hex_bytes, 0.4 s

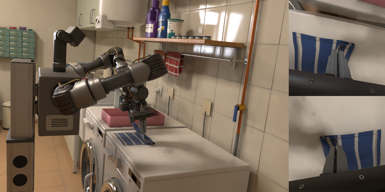R 33 448 1429, 18 98 7, -92 20 -34, 3. L -34 448 1601, 18 98 7, 92 -19 34, 2. Base. Camera 1375, 2 18 98, 100 -8 0

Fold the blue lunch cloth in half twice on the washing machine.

7FA9A7874891801801F2780165787776A7FA7FAFFF800800800
